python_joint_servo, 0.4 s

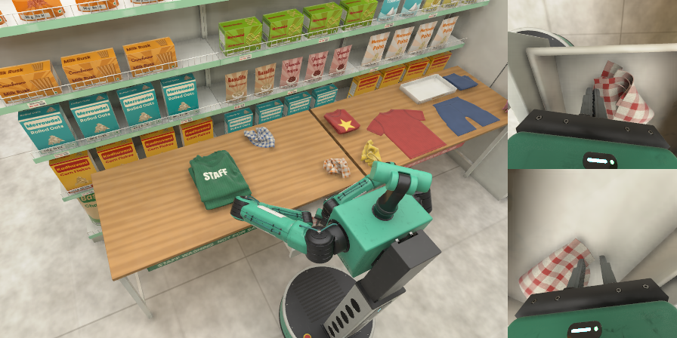R joints 52 30 -104 116 41 -75 -36, 348 -61 707, 6 6 -100, -75 -66 -9, 28. L joints 71 26 -126 119 45 -64 9, 334 98 710, 5 -1 -100, 98 -21 5, 2. Torso joints 669. Base. Camera -303 758 2359, 56 -30 -77, -43 -90 4
right.servo_j([0.909, 0.523, -1.810, 2.018, 0.712, -1.305, -0.624])
right.gripper.move(0.028)
left.servo_j([1.232, 0.455, -2.206, 2.079, 0.787, -1.119, 0.149])
left.gripper.move(0.002)
torso.move(0.669)
base.move(0.000, 0.000, 0.000)

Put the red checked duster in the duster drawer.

right.servo_j([0.908, 0.516, -1.807, 2.005, 0.714, -1.298, -0.629])
right.gripper.move(0.018)
left.servo_j([1.231, 0.455, -2.208, 2.075, 0.788, -1.117, 0.146])
left.gripper.move(0.000)
